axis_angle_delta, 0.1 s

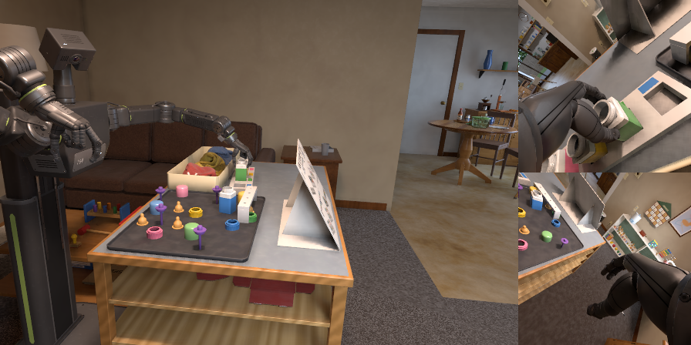R 384 -472 333, 0 0 -100, 96 29 0, 56, tips 13 5 105, 20 74 105, 5 74 105, -9 34 55, -18 33 50. L 597 417 103, 0 0 -100, -100 -9 0, 45, tips 12 -10 104, 20 -67 105, 5 -67 105, -9 -35 47, -18 -35 43. Base. Camera 839 -1154 521, -10 96 -27, 99 11 4

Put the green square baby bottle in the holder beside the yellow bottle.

right position: 0.0 0.0 0.0; gripper: 5.6; thumb: 0.0 0.0 0.0; index: 0.0 0.0 0.0; ring: 0.0 0.0 0.0; little: 0.0 0.0 0.0
left position: 0.0 0.0 -0.7; gripper: 3.0; thumb: 0.1 -2.2 -0.4; index: -0.1 1.2 -0.1; middle: -0.1 1.1 -0.3; ring: 0.0 0.0 0.0; little: 0.0 0.0 0.0
base: 0.0 0.0 0.0
